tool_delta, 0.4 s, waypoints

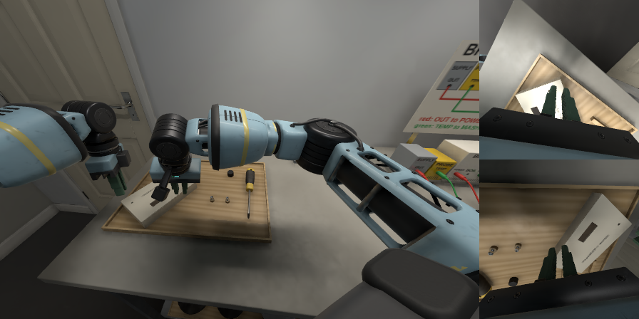R -173 347 328, -20 95 24, -97 -16 -17, 12. L -344 341 324, -3 99 -13, -34 11 93, 12. Base. Head -25 36. Camera 421, 0 59 81, 100 0 0

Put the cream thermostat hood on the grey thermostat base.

R486482498491527441500 L511467501479544543500 B500500500
